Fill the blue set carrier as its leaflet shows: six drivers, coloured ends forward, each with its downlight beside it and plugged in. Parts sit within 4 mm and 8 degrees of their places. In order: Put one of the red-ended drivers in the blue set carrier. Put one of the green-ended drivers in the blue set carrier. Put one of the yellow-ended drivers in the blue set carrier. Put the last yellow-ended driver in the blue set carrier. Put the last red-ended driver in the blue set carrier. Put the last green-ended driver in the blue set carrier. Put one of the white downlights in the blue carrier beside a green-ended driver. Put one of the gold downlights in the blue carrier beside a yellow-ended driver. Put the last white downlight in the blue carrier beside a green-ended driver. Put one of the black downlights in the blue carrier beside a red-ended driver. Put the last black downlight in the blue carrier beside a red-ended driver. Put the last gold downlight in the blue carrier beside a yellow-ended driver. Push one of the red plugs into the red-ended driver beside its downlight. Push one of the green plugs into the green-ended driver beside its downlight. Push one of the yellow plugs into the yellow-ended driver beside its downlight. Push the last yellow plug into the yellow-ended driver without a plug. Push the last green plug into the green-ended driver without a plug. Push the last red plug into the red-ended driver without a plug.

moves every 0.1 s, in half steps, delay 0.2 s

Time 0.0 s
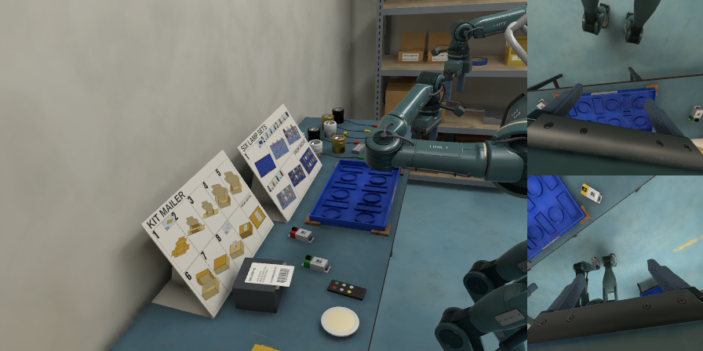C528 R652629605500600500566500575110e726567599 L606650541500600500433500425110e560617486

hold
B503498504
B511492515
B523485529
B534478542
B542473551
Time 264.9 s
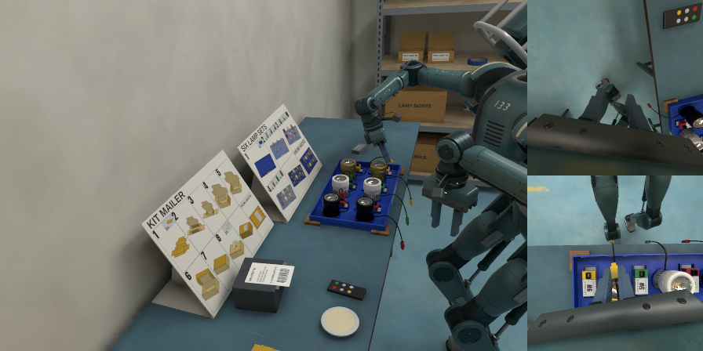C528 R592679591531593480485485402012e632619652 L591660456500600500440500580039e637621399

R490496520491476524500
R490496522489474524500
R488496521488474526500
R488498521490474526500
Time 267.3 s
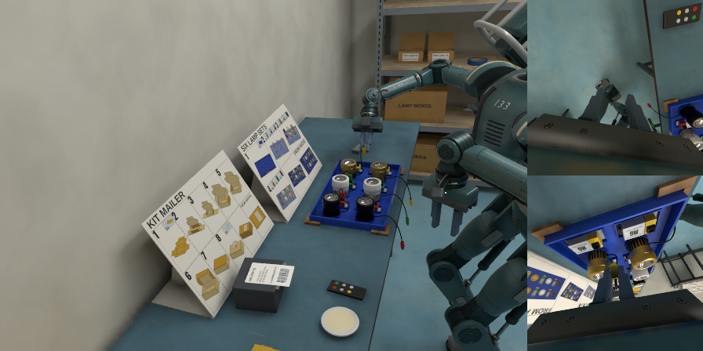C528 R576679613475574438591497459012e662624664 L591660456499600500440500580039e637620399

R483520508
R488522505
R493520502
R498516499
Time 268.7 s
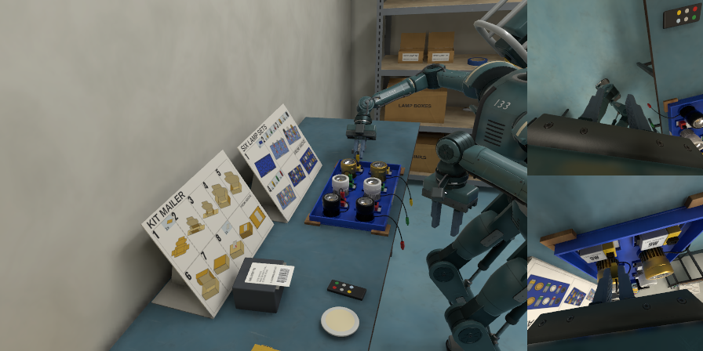C528 R571687615475573437592498461012e656628662 L591660456499600500440500580039e637620399

R499510502
R499506502
hold
hold
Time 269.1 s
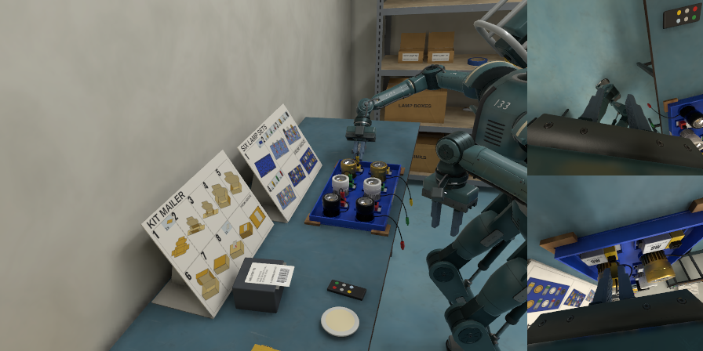C528 R571689615475573436593499462012e656629662 L591660456499600500440500580039e637620399

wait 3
R500504500
R500506500
R500508500
R498508499
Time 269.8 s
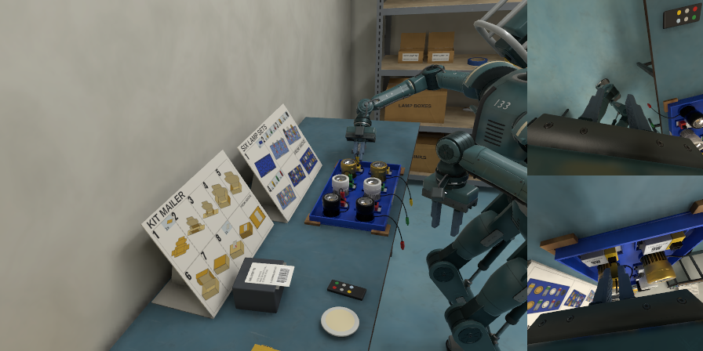C528 R571689615475573436593499462012e656629662 L591660456499600500440500580039e637620399

R498510499
R500512500
R500516500
R500516500
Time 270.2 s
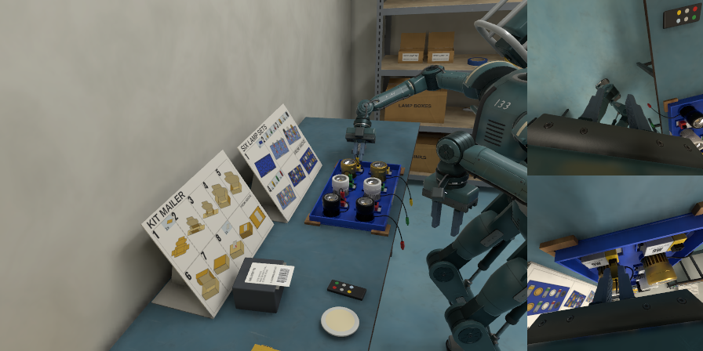C528 R570690615475572436593499462012e655629662 L591660456499600500440500580039e637620399

R500518500
R501518498
R502518499
R502520501
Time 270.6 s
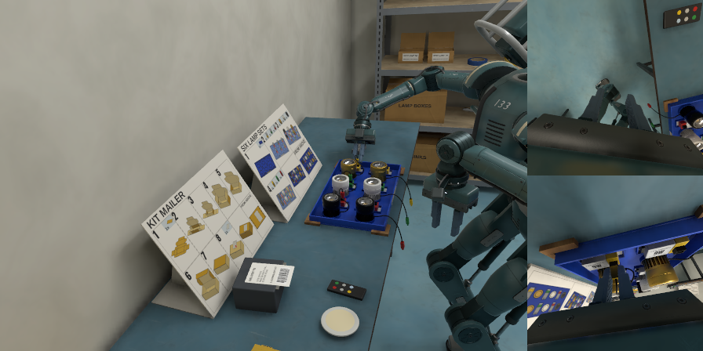C528 R570691615474572436593499462012e655630662 L591660456499600500440500580039e637620399

hold
R502522501
hold
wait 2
R502518501
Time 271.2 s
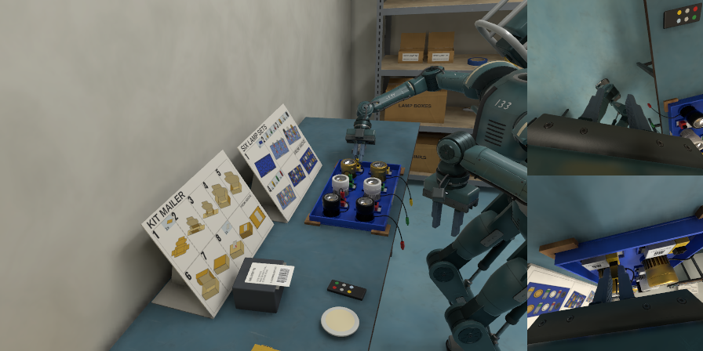C528 R570691615474572435593500462012e655630662 L591660456499600500440500580039e637620399

R502514501
R502508501
R502502501
R502498499
R501496498
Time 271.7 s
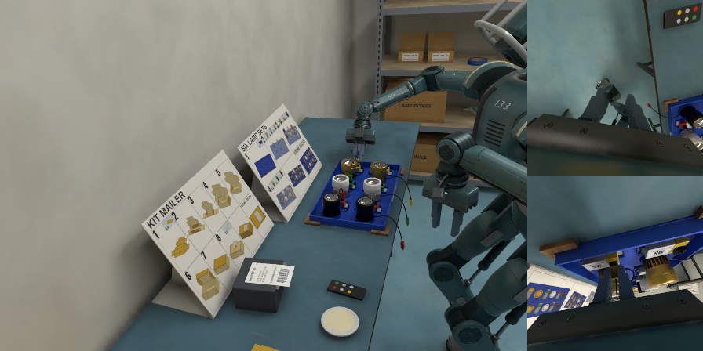C528 R570691615475573436593499462012e655630662 L591660456500600500440500580039e637620399

R500494500
hold
hold
hold
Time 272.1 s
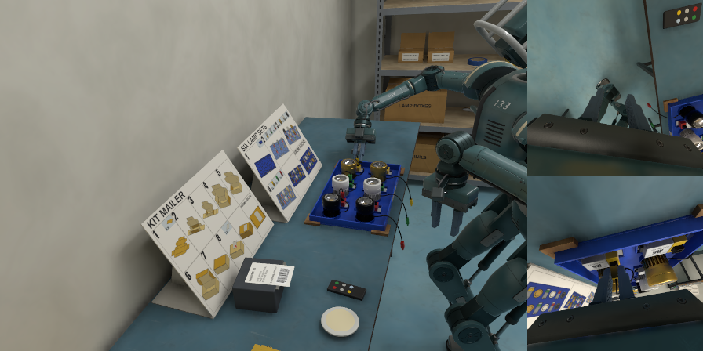C528 R571690615475573436593499462012e656629662 L591660456499600500440500580039e637620399

hold
R499502498
R499504498
hold
hold
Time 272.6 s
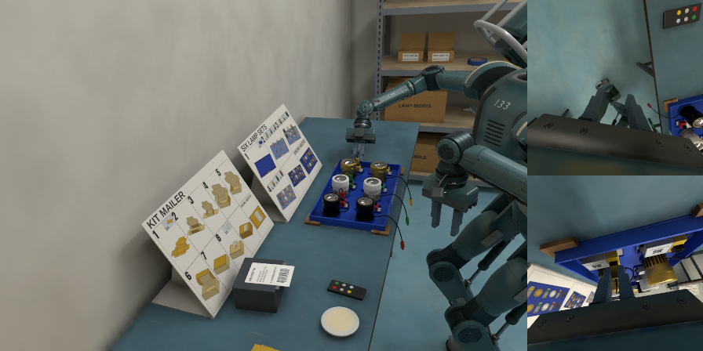C528 R570691615475573436593499462012e655629662 L591660456499600500440500580039e637620399

hold
R500502500500500500514
R500502500500500500508
hold
R500500500
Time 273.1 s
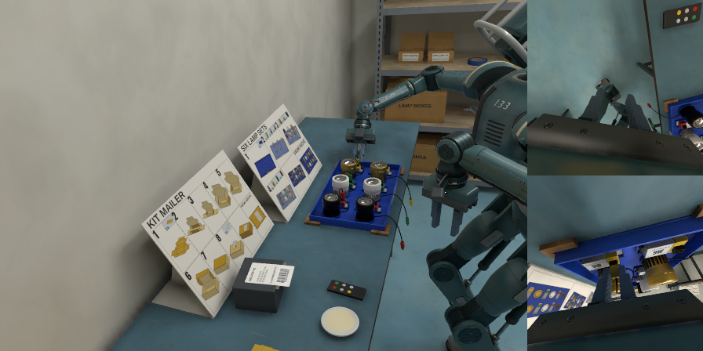C528 R570691615475573437593499462019e655629662 L591660456499600500440500580039e637620399

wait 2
R501492502
R504484507500500500505
R505472512e509482505
R506462514500502500503
R505456512501508496500
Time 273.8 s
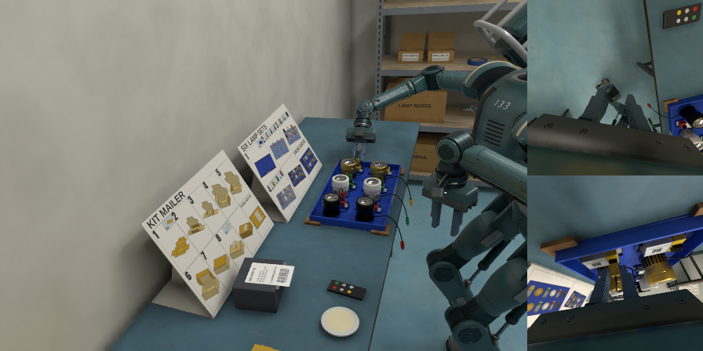C528 R571689616475573436593499462025e657628662 L591660456500600500440500580039e637620399

R506452508502516492500
R503450503505522491500
R502452499505524491503
R501464496502520492500
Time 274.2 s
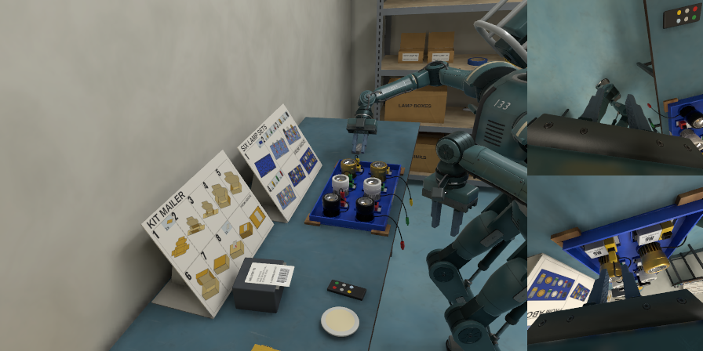C528 R572679618472575440589496455023e661624664 L591660456500600500440500580039e637620399

R501474498502514494500
hold
R498496499501502498500
hold
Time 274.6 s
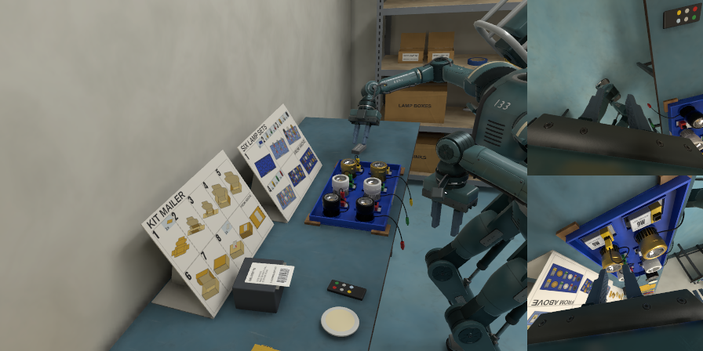C528 R572672618469577445582493443026e663622664 L591660456499600500440500580039e637621399

hold
hold
hold
B495501499
B483501499
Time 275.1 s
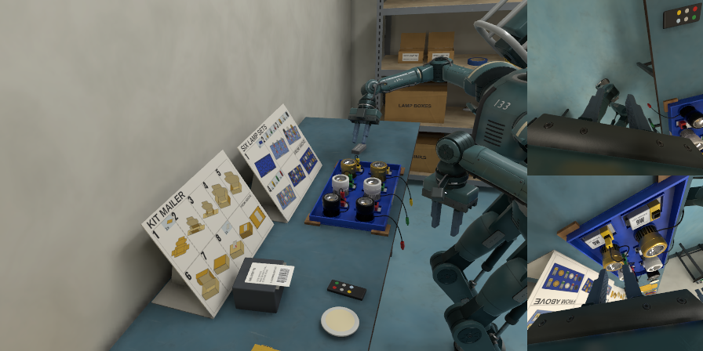C528 R572672618469578445582493443026e662622664 L591660456499600500440500580039e637621399

B467501500
B457501500
R504498499 B456501500
B466501500
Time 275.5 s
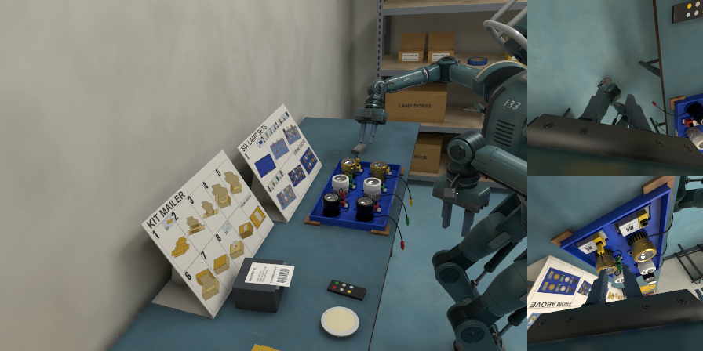C528 R584672616469578445582493443026e674622662 L602660454500600500440500580039e649621397

B483501500
hold
hold
hold
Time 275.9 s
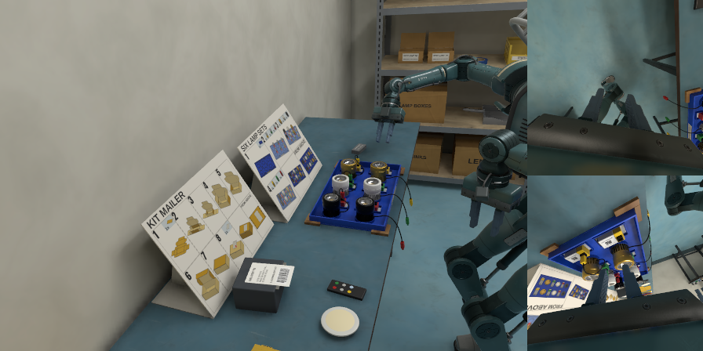C528 R593672614469578445582493443026e684622660 L612660453499600500440500580039e658620396

hold
hold
hold
R504500495501506498500
R507502490501512496500
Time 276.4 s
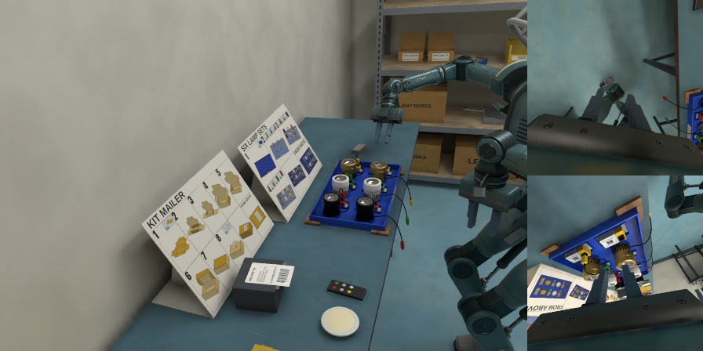C528 R593672614469578445582493443026e683622661 L611660453500600500440500580039e657620396

R511502482504520493500
R517504476506528487500
R520506473506532485500
R521506471506532485500
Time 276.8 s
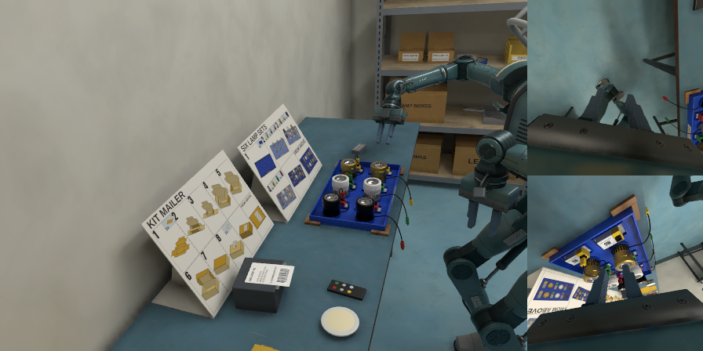C528 R594672611466580451575491434026e685621661 L611660453500600500440500580039e657621396

R521504471506532487500
R521504471506532487500
R521506471506532485500
R521506471506532485500
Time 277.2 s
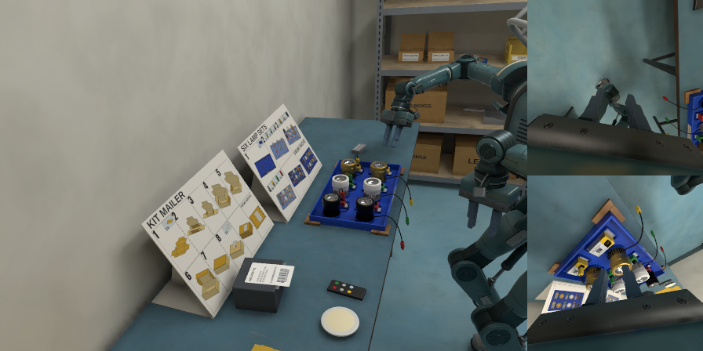C528 R599673605464586463556488418026e685621661 L611660453500600500440500580039e657621396

R523506471506534485500
R523504469506534487500
R523506471506534487500
R523510471506532487500
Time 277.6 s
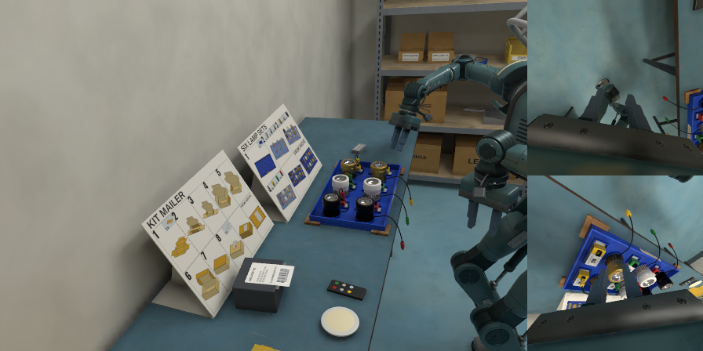C528 R603674599466591475533487407026e680621660 L611660453499600500440500580039e657621396

R523520469506532487500
R523532465506532485500e448502487
R523542465506534485500
R523544465506534487500
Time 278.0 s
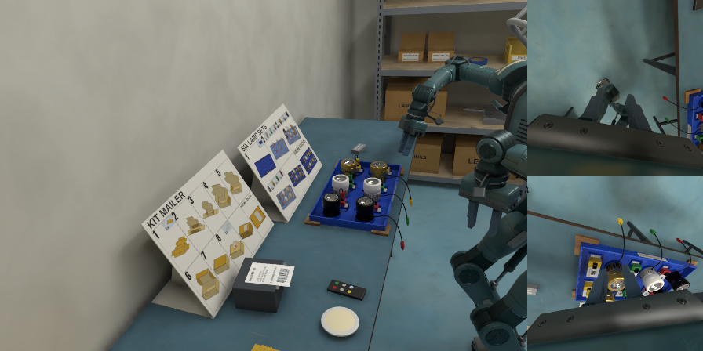C528 R608677594469594486513489401026e674621659 L611660453499600500440500580039e657621396

R525548465504532487500
R525548465504532487500
R521550471506528487500
R515554477505522491500
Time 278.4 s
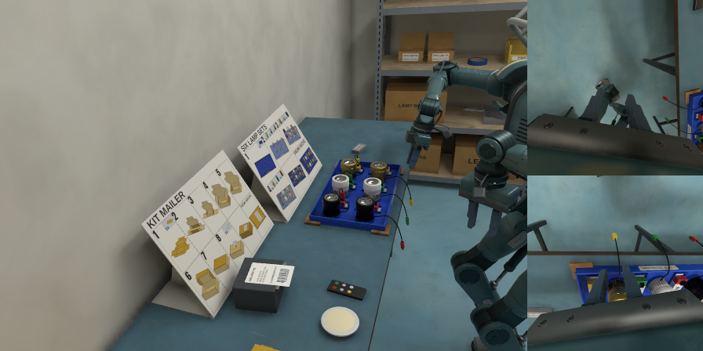C528 R613687585478597497485493401026e659626652 L611660453499600500440500580039e658620396

R508562488502514494500e474526480
R501566496
R496566501
R495562503
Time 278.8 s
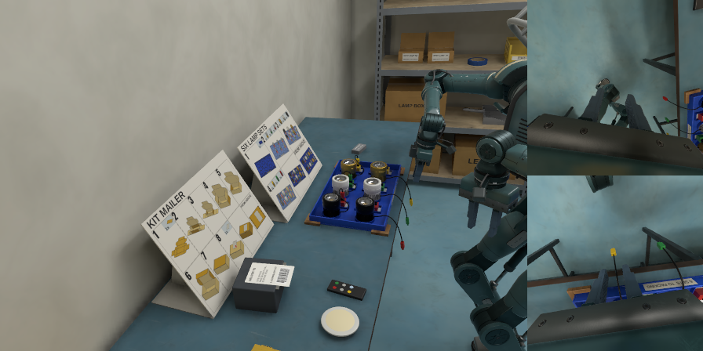C528 R616700581484599503471498404026e653632648 L611660453500600500440500580039e657621396

R497550503
R498532501
R498516499
hold
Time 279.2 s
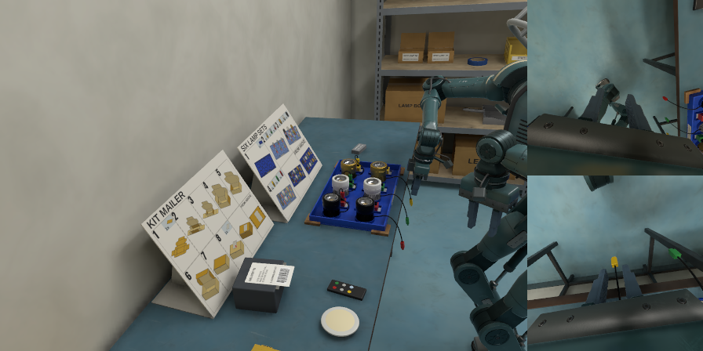C528 R615711582484599502471497404026e652637647 L611660453499600500440500580039e657621396

hold
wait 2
R499506502
R499512502501500498503
R498520501
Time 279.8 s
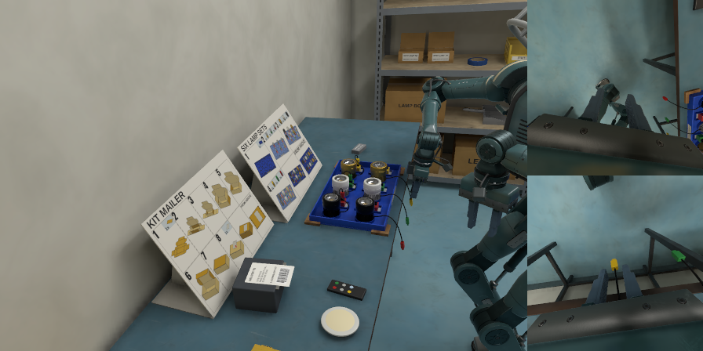C528 R615713582484599502471497404026e652637647 L611660453500600500440500580039e657621396

R496524501501502498495
R496528501501502498500
R496528501501502498500
R498522501e495502494
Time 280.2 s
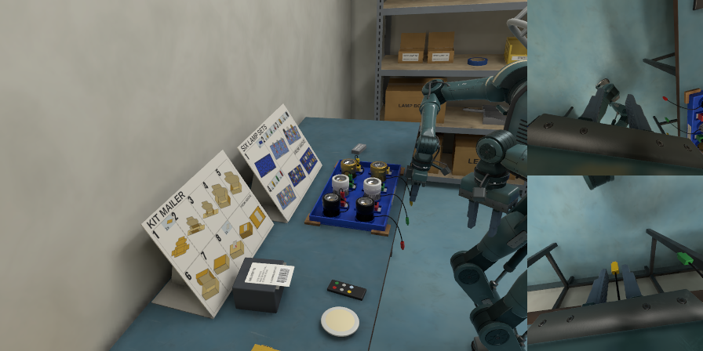C528 R614718582485599503470498405024e652639645 L611660453500600500440500580039e657621396

R498512501
hold
R500504500
hold
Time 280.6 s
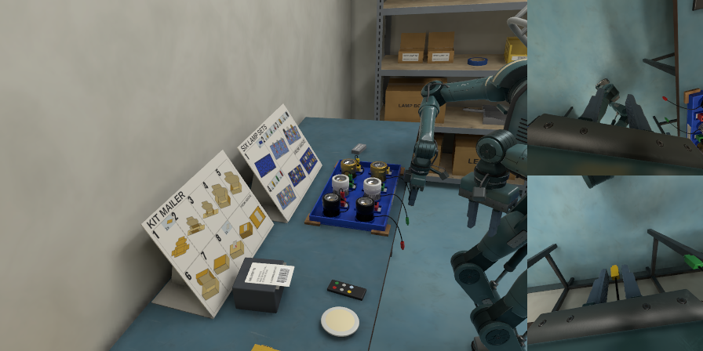C528 R613721582486599503470499405024e651640644 L611660453499600500440500580039e658620396

hold
hold
R499500502499500498476
hold
R500498500500500500500
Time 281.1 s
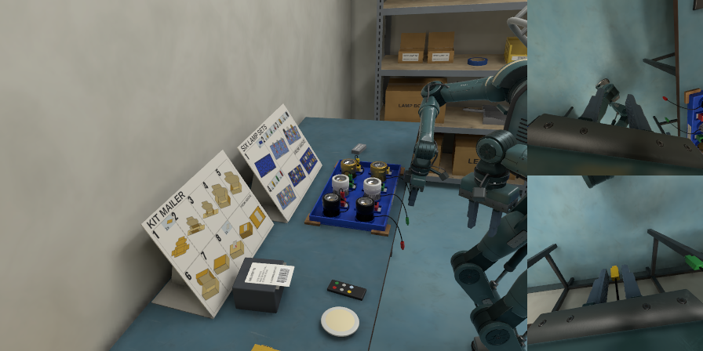C528 R613722582487599503470498405022e651640644 L611660453499600500440500580039e658620396

hold
R500500500
hold
hold
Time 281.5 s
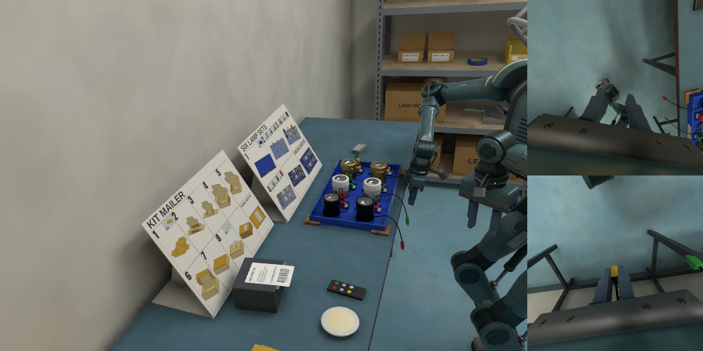C528 R613721582486599503470499405012e651640644 L611660453499600500440500580039e658620396

hold
R502490499
R504478499
R504460499
R505448497500498500500
R502440499500494500500
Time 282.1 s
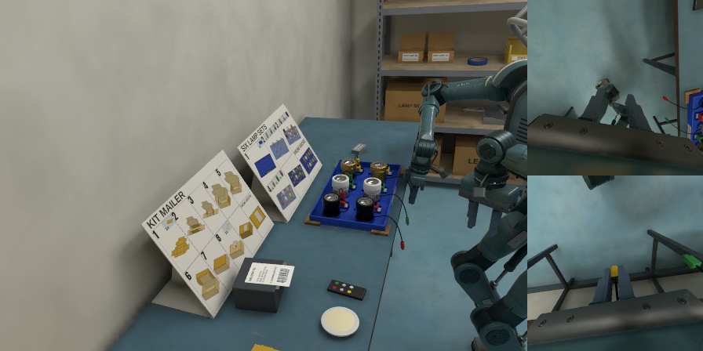C528 R614719582486599503470498405012e651639645 L611660453499600500440500580039e658620396

R500436500499488502500
R499434504499482502500
R498436506499480502500
R493444509499476502500
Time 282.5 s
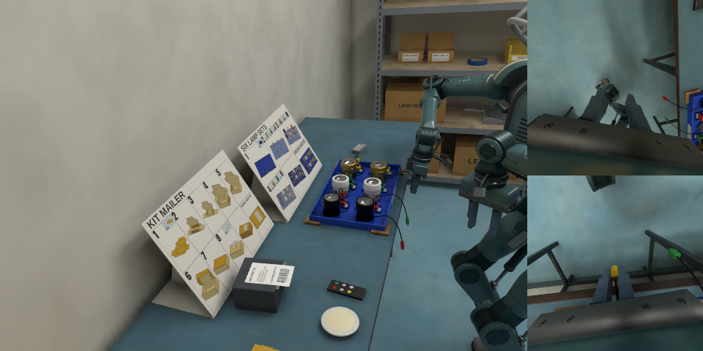C528 R614705582485599501476498403012e653632648 L611660453500600500440500580039e658620396

R490454512499470502500e516468515
R490462514497466503500
R489466516496464505500
R489470516498464506500
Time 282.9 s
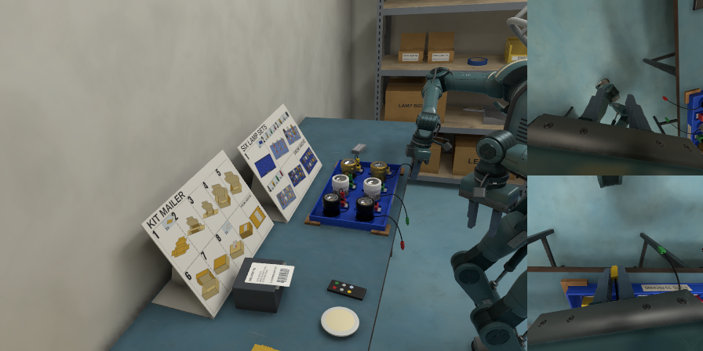C528 R613694584484599498495497400012e657626652 L611660453500600500440500580039e658620396

R487470517499462504500
R485474516499464504500
R484478518499464504500
R482484518498462506500
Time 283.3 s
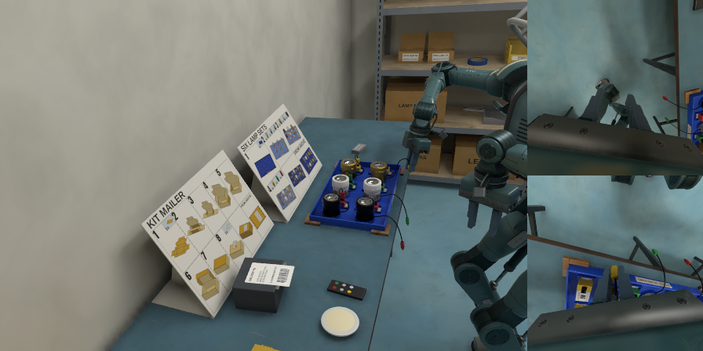C528 R611687588482598492522496403012e663623655 L611660453499600500440500580039e658620396

R481488522498462506500
R481492522499462504500
R482492520499462504500
R482492520498462506500
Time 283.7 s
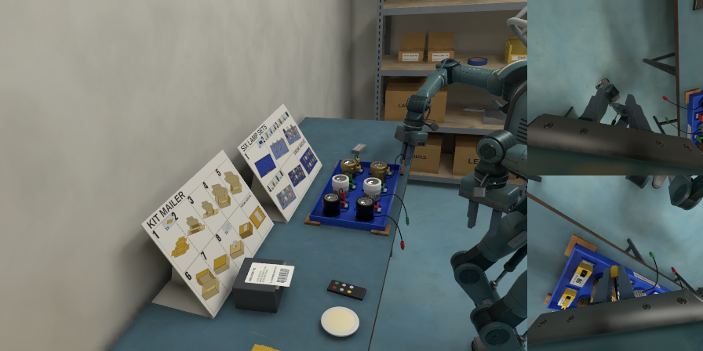C528 R608684591481597486545496411012e666622656 L611660453499600500440500580039e658620396

R482492520498464506500
R481494522499462504500
R481496524499462504500e503492503
R480500527498462506500
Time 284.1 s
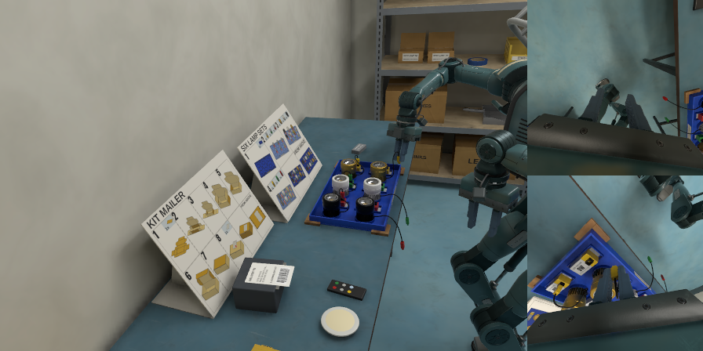C528 R603682596483596479570497429012e669622657 L611660453499600500440500580039e658620396

R479502529498464506500
R480506527499466504500
R481512524499470504500
R487516515499480502500
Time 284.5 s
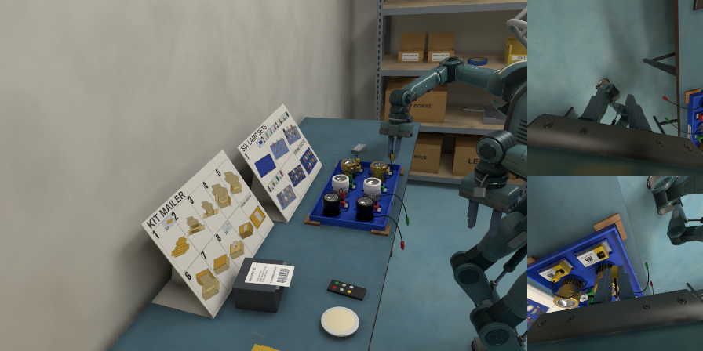C528 R599682602486595474587499450012e669621657 L611660453500600500440500580039e657621396

R491516508
R497514503500498500500
R498510501
R498506499
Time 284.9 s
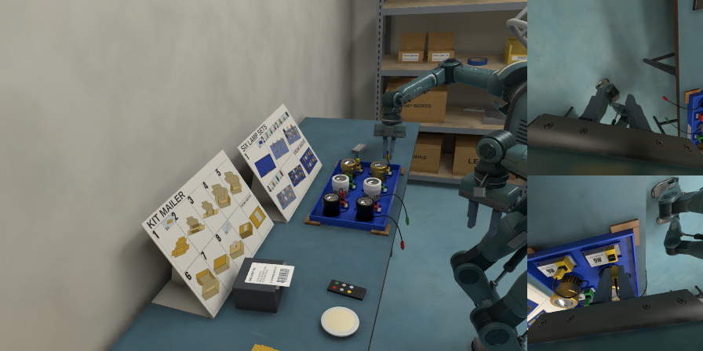C528 R597685604488595472592500461012e668622657 L611660453499600500440500580039e657621396

hold
hold
hold
hold
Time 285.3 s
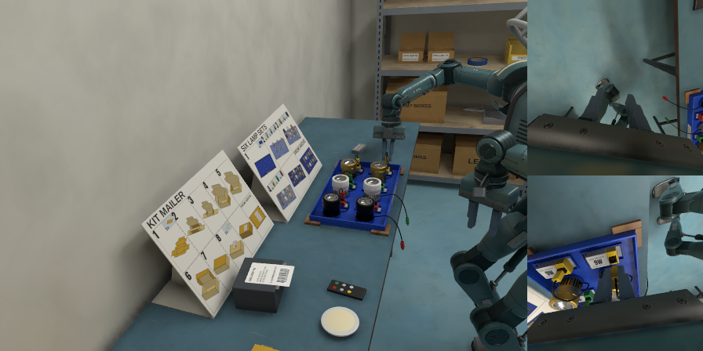C528 R596687604488595472592500461012e667623656 L611660453500600500440500580039e657621396

R500502500502500499500
R499506502505500497500
R498510501509500496500
R498512499511500497500
R500510500509500496500
R500506500507500498500
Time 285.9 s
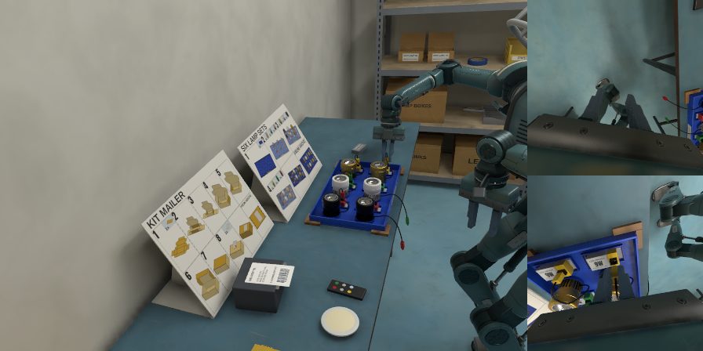C528 R596688605490597476592500461012e665623655 L611660453499600500440500580039e657621396

hold
hold
hold
hold
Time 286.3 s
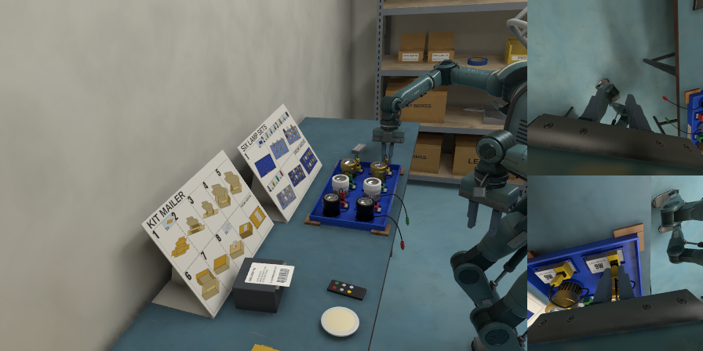C528 R596689605492598480592500461012e663623655 L611660453499600500440500580039e657621396

R500502500501500498500
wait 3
R500502500
R500504500
R500508500
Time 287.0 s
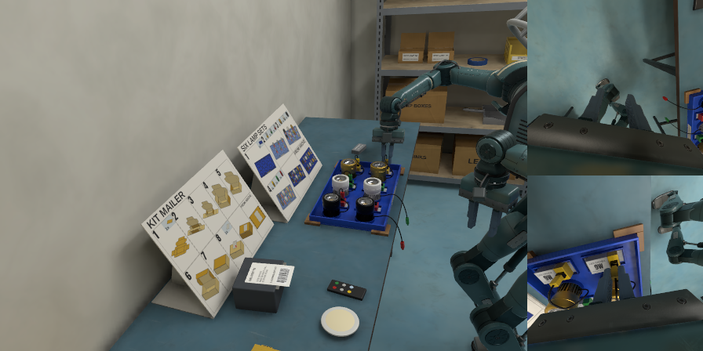C528 R596690605492598481592500461012e663623655 L611660453499600500440500580039e657621396

R500508500
R500510500
R500512500
R500514500
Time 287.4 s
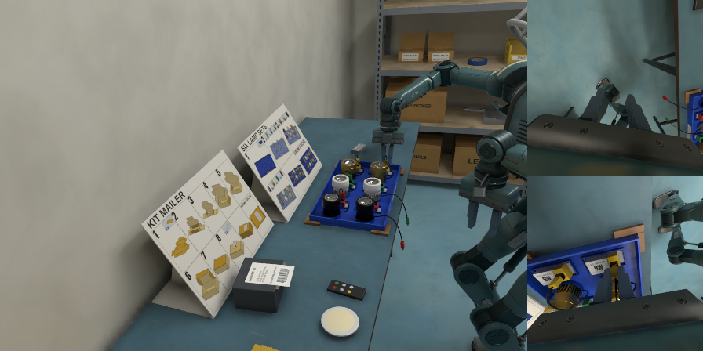C528 R596691605492598481592500461012e663623655 L611660453499600500440500580039e657621396

R502516501
R502520501
R502520501
R502518501
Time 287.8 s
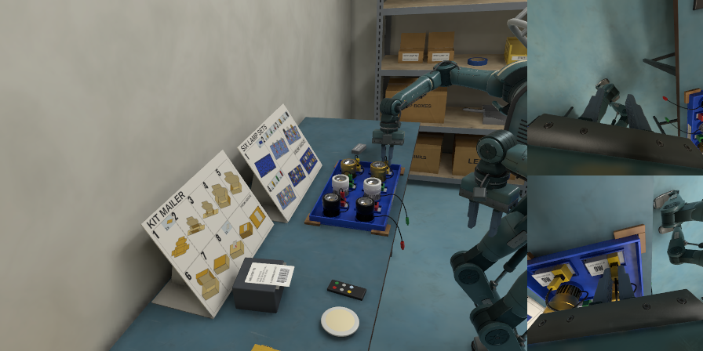C528 R596692605492598481592500461012e663624655 L612660453499600500440500580039e657621396

R502520501
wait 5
R502522501
R500524500
R502526501
R502528501
hold
hold
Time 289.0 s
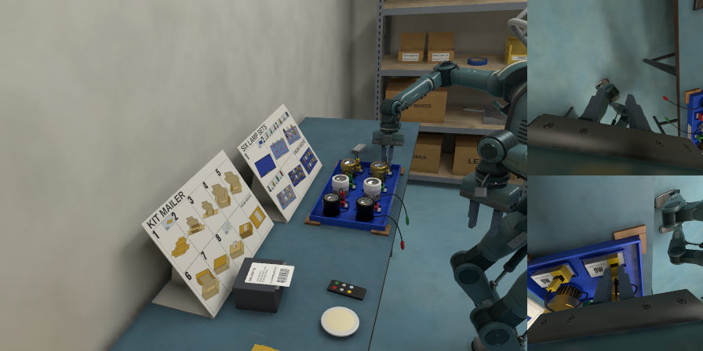C528 R596692605491598480592500461012e663624655 L612660453499600500440500580039e657621396

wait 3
R502526501
R502522501
R502516501
R502510501
R502504501
R502500501
R502496501
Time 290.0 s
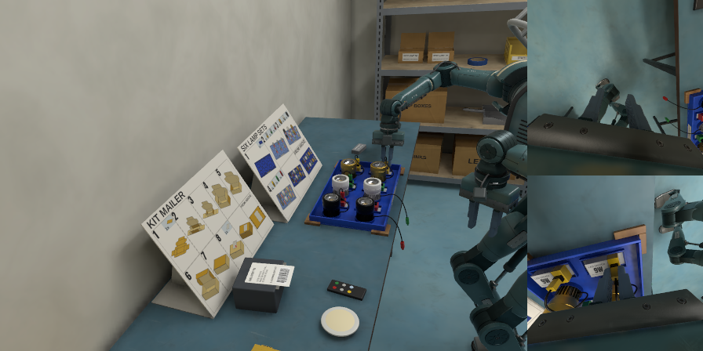C528 R596692605492598480592500462012e663624655 L612660453499600500440500580039e657621396

R500494500
R499494502
R499496502
hold
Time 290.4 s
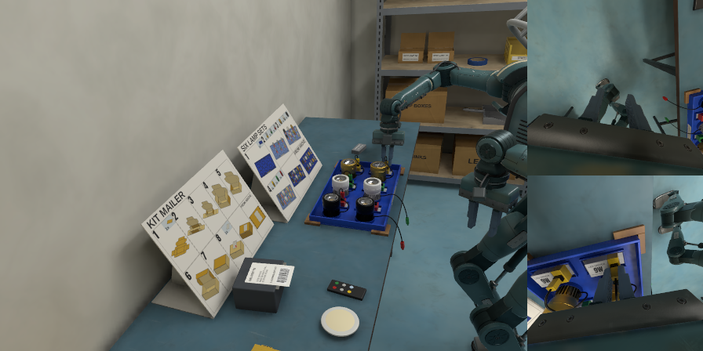C528 R596691605492598480592500461012e663624655 L611660453500600500440500580039e657621396

hold
hold
R500504500
R500506500
hold
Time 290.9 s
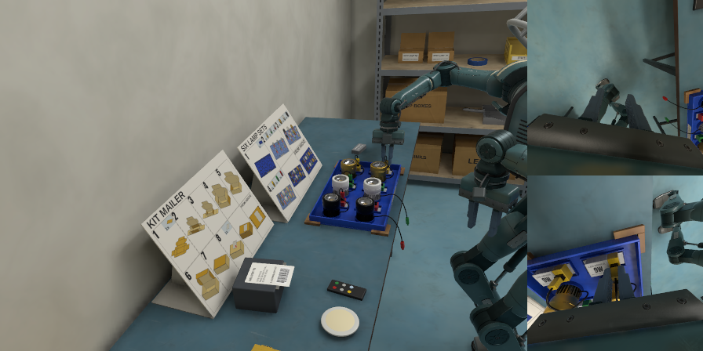C528 R596691605492598480592500462012e663624655 L611660453499600500440500580039e657621396

hold
hold
R502502501500500500515
R502502501500500500509
hold
